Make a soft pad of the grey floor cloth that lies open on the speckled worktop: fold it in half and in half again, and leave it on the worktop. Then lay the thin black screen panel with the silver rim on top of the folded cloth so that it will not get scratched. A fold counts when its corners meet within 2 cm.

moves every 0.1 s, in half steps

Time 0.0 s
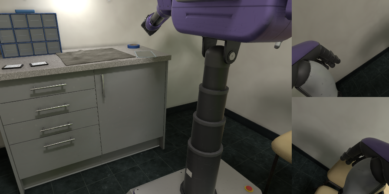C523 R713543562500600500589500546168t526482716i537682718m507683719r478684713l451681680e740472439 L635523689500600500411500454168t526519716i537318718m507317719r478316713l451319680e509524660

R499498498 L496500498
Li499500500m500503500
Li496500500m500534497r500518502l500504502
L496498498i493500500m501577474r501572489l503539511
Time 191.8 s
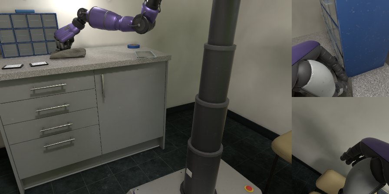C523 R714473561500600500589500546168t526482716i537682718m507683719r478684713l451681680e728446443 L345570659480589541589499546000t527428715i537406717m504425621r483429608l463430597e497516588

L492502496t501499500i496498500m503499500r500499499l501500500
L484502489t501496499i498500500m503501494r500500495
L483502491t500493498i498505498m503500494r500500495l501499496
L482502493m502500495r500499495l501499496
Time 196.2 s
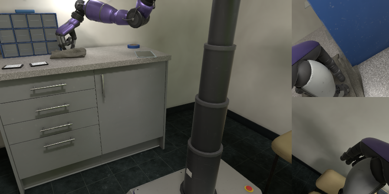C523 R714473560500600500589500546168t526482716i537682718m507683719r478684713l451681680e728446443 L355568654501599516589492545000t526437717i528398720m511424630r482430616l463432604e488508598

L504504505
Lt500501501i500501500
hold
hold
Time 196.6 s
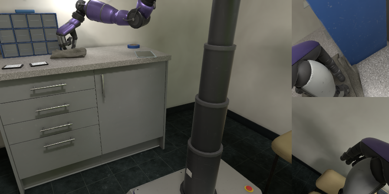C523 R714473561500600500589500546168t526482716i537682718m507683719r478684713l451681680e728446443 L355568655501599516590492543001t526438717i528398720m511424630r482430616l463432604e488508597

L496506498502496499500
L495506496502490499500
L494506495500488497500
L495506494500490497500
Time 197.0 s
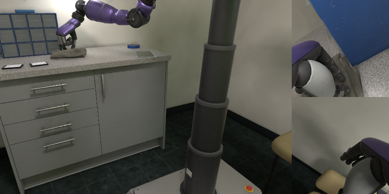C523 R714473561500600500589500546168t526482716i537682718m507683719r478684713l451681680e728446443 L355568655501599517587491549001t526439718i528400719m511424630r482430616l463432604e488507599

L495506494500490497500t500499500
L495504491499488498500i499497501
L495504491499488498500
L497506492500490497500i499496501
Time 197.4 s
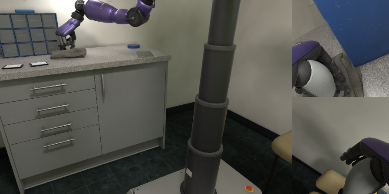C523 R714473561500600500589500546168t526482716i537682718m507683719r478684713l451681680e728446443 L354568653500598518583490556000t526438718i528400719m511424630r482430616l463432604e487506601

Lt501499500
L496504495499498498500
L498498497i499495501
L498488497
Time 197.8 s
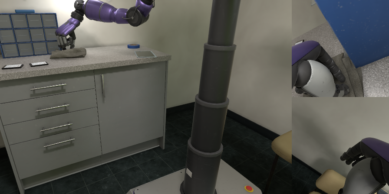C523 R714473561500600500589500546168t526482716i537682718m507683719r478684713l451681680e728446443 L354568653500598518581489558000t526437718i528399719m511424630r482430616l463432604e486505602

L499472498
L502458499497500500500t500504500i499494500
L517452499494504499500t500512500i499489500
L537458499490508497500t500520500i499482500
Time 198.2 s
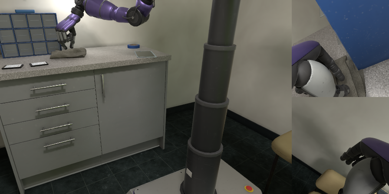C523 R714473561500600500589500546168t526482716i537682718m507683719r478684713l451681680e728446443 L356560653500599516582491557008t527442718i527393720m511423630r482430616l463432604e488505602

L548464500489510499500t499522500i499480500
L550468499487512500500t500515500
L550470499488512497500
L550472499486510495500
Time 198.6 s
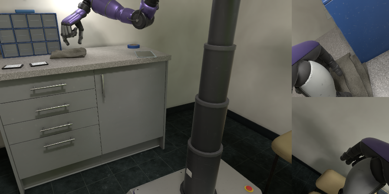C523 R714473561500600500589500546168t526482716i537682718m507683719r478684713l451681680e728446443 L367552652498600507586498551039t526463718i526373720m511424630r482430616l463432604e495510601

L543474500488510494500
L536480500491508495500
L519488498
L503498498499502496500
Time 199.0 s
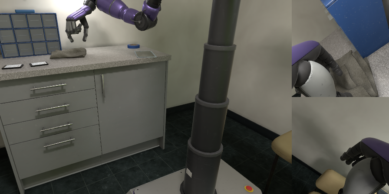C523 R714473561500600500589500546168t526482716i537682718m507683719r478684713l451681680e728446443 L375547651498600500588501547039t526463718i526373720m511424630r482430616l463432604e499512600

L497502500501502494500
hold
L495498496t500493500i500506500
L490500480
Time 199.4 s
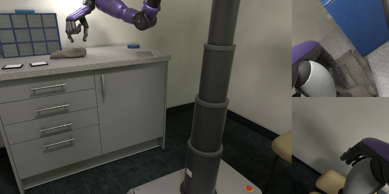C523 R714473561500600500589500546168t526482716i537682718m507683719r478684713l451681680e728446443 L375548651501600500589499546037t526462718i526374720m511424630r482430616l463432604e498511600

L483500462500500497500i500506500
L475502448502500496500t500493499i500507499m500500499r500500499l501500499
L473504442502500496500t500499500i500502500m500500501r501500500l501500500
L473504440502500496500m500500501r500500501e499512473
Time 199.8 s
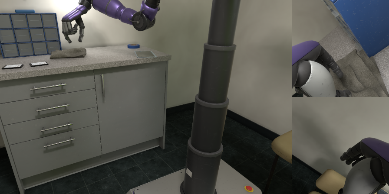C523 R714473560500600500589500546168t526482716i537682718m507683719r478684713l451681680e728446443 L371548642503600501589496546025t526454717i527381719m511424629r483430615l463432604e496512596

L475502441502500496500r500500501
L476502450
L482502463
L490502480498498501500
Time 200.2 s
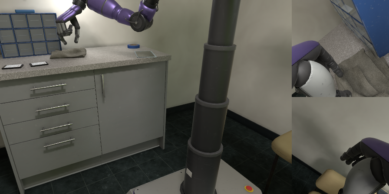C523 R714473560500600500589500546168t526482716i537682718m507683719r478684713l451681680e728446443 L367548631506600503589493545028t526456718i527379720m511424630r483430616l463432604e492513591

hold
hold
hold
L478514502499500498500
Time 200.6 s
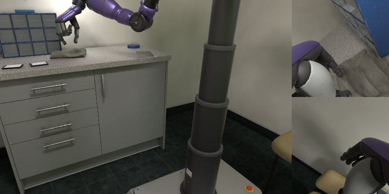C523 R714473561500600500589500546168t526482716i537682718m507683719r478684713l451681680e728446443 L367548630506600503589494546028t526456718i527379720m511424630r483430616l463432604e492513591

L461526505
L448532508
L443532508
L448532508
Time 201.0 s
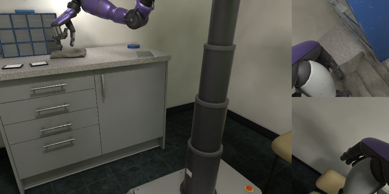C523 R714473561500600500589500546168t526481716i537682718m507683719r478684713l451681680e728446443 L357555632509600502588491546028t526456718i527379720m511424630r483430616l463432604e484509592

L454532506
L467532503
L478532502
L489530499
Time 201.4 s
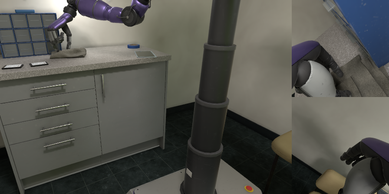C523 R714473561500600500589500546168t526481716i537682718m507683719r478684713l451681680e728446443 L350562633509600502589492546028t526456718i527379720m511424630r483430616l463432604e479506592

L496526498
L497516500
Lt500498499i500502499
L499502498t500495499i500506499m500500498r500500498l500500499
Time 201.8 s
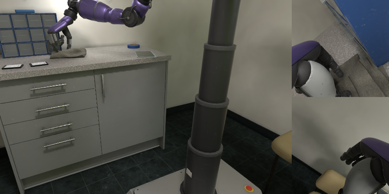C523 R714473561500600500589500546168t526482716i537682718m507683719r478684713l451681680e728446443 L350566633507600502589493546028t526456718i527380720m511424630r483430616l463432604e480507592

L503502500t500496500i499504500m500499500r500500499l499500500
Lt500495499i500505499m500500499r500500499l500500499
L501500502t501486497i502514497m500500495r500499495l501499496
L502500503t500501500i500501500m500500501r500500501l501500500
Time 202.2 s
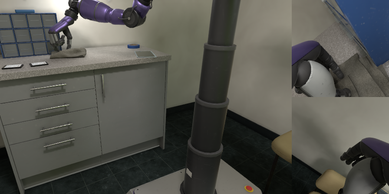C523 R714473561500600500589500546168t526482716i537682718m507683719r478684713l451681680e728446443 L351566634506600502589493546015t527447716i528388718m511424627r483429614l463431603e482507591

L502500503t500495499i500506499m500500499r500500499l501500499
L501500502t499505502i498496502m499499504r500500503l500501503
L503500500t499500501i499501501
L503500500t499500501i499501501
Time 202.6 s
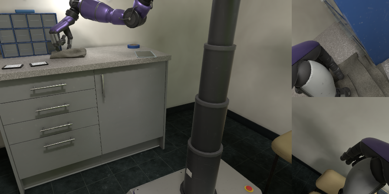C523 R714473561500600500589500546168t526482716i537682718m507683719r478684713l451681680e728446443 L352566635506600502589494546016t526448717i527388720m511424629r483429615l463432604e483508592

L503502500t500496501i500505500m500500501
L501502502i500506500
L502502503t500496500i500506500
L502500503t500495500i501506500
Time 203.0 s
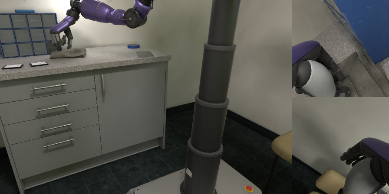C523 R714473561500600500589500546168t526482716i537682718m507683719r478684713l451681680e728446443 L353566635506600502589494546009t526444718i527394720m511424630r483429615l463432604e483508592

L503500500t500495500i501506500
L503502500t500495500i501506500
L504502502t500495500i501506500
Lt500495500i501506500
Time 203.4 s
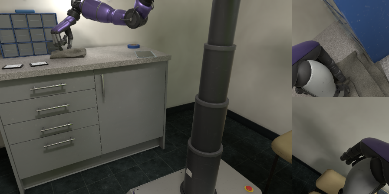C523 R714473561500600500589500546168t526482716i537682718m507683719r478684713l451681680e728446443 L354566636506600502589494546000t527438718i528401720m511424630r483429615l463432604e484509592

L501500502t500495500i501506500
Lt499495500i500506500
Lt499494500i500507499
Lt500493499i501507498
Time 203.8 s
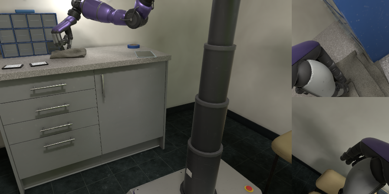C523 R714473561500600500589500546168t526482716i537682718m507683719r478684713l451681680e728446443 L355566636506600502589494546000t526434719i528406721m511424630r483429615l463432604e485509592

Lt501494499i501504499
Lt502483494i503517494m500500497r500500498l501499498
Lt503471489i505530488m500501494r500500495l501499495
Lt504461484i507540483r500500495
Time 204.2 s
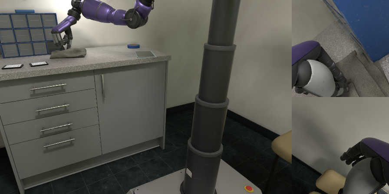C523 R714473561500600500589500546168t526482716i537682718m507683719r478684713l451681680e728446443 L355566636506600502589493546000t526433719i529407720m511424627r483429613l463431602e485509592

Li507539484m500500494r500500495l501499496
L497500500m500500494r500499495l501499496
L495490504m500500495r500499495l501499496
L491478507m500500495r499499495l500499496
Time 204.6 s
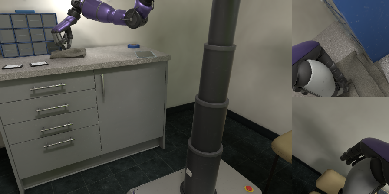C523 R714473561500600500589500546168t526482716i537682718m507683719r478684713l451681680e728446443 L355565636506600503589493546000t526433719i530410720m511424619r483429606l463430596e484508593

L487470510501500502500m500500495r499499495l500499496
L489474509i506533485m500500495r499499495l500499496
L492486503m500499495r500499496l500499496
Lr500498497l500499497
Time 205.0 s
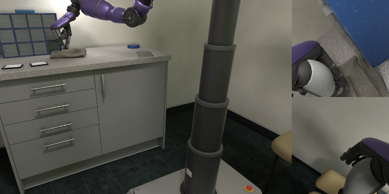C523 R714473561500600500589500546168t526482716i537682718m507683719r478684713l451681680e728446443 L353559638505600503589494546000t525430718i529413719m511424614r483428601l462428592e482507594

Lm500498497r500498498l500498498
Lt502498500i500497501m500499501r499498500l501500501
Lm500500508r500501506l501502506
Lt503489497i502507497r500501507
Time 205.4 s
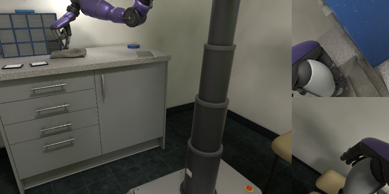C523 R714473561500600500589500546168t526482716i537682718m507683719r478684713l451681680e728446443 L353559638505600503589494546000t524431718i529410720m511422612r483426600l462427590e482507594

Lt503487496i502510496m501499497r500498497l500499498
Lm501500495r500499495l500499496
Lt502488496i501511496m500499495r500499495l500499496
Lt502493497i501507497m500499496r500499497l499499498
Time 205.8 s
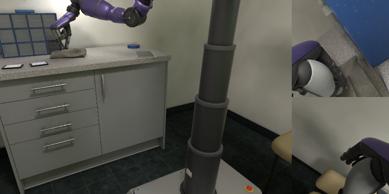C523 R714473561500600500589500546168t526482716i537682718m507683719r478684713l451681680e728446443 L353559638505600503589494546000t525429717i530408720m512422612r483426600l461428591e482507594

L497500500498500501500t502501499i500499500m500500499r500499500l500499500
L498500497t501522501i498476503m500501504r500502507l500501503
Lt502531501i497463501m500505514r500504515l502506510
Lt500536500m499501511l501503508
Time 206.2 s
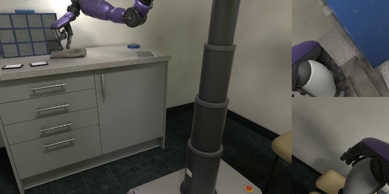C523 R714473561500600500589500546168t526482716i537682718m507683719r478684713l451681680e728446443 L353559638505600502589495546016t526447718i528387722m512424616r483429606l461430594e483507594

L498502497t500521499i499478498m499500507
Li499492499m500500504r500500504l501500503
L498500497t500502500m500500504l501500503
L498500497i500501499m500499506l501500503
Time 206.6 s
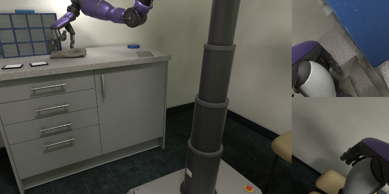C523 R714473561500600500589500546168t526482716i537682718m507683719r478684713l451681680e728446443 L353559638505600502589495546046t526468717i526367720m511425625r483430615l462431601e483507594

Li500501500l501500503
L498502497t500499500i500501500r499500500
L498500497m500500501l501501502
L498500497
L498500497
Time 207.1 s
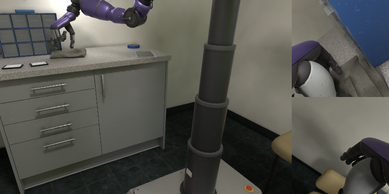C523 R714473561500600500589500546168t526482716i537682718m507683719r478684713l451681680e728446443 L353559637505600502589495546046t526468717i526368720m511424630r482430616l463432604e483507594

hold
L498500497
hold
L499502496
hold
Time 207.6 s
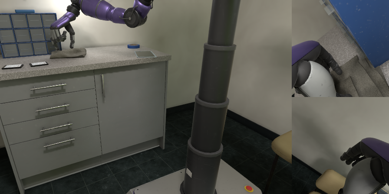C523 R714473561500600500589500546168t526482716i537682718m507683719r478684713l451681680e728446443 L353559637505600502589495546046t526468717i526368720m511424630r482430616l463432604e483507593

L498500497
L496500498
hold
hold
L496514498
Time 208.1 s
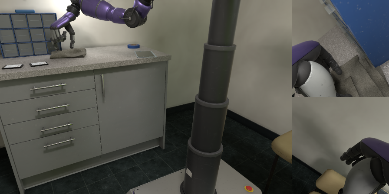C523 R714473561500600500589500546168t526482716i537682718m507683719r478684713l451681680e728446443 L353559636505600502589495546046t526468717i526368720m511424630r482430616l463432604e483507593

L498528497502498499500
L498532497
L496526498
L497514500
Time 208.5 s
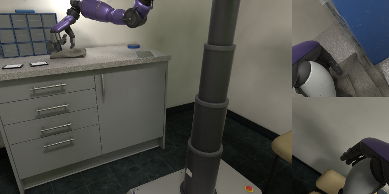C523 R714473561500600500589500546168t526482716i537682718m507683719r478684713l451681680e728446443 L353565636506600503588494547046t526468717i526368720m511424630r482430616l463432604e483508593

Lt500497501i500503500
L500500500t500494500i500506499m500500499r500500499l500499499
L503502500t500496500i500504500m500500501r501500500l500499500
L503502500t500494499i500506499m500500499r500500499
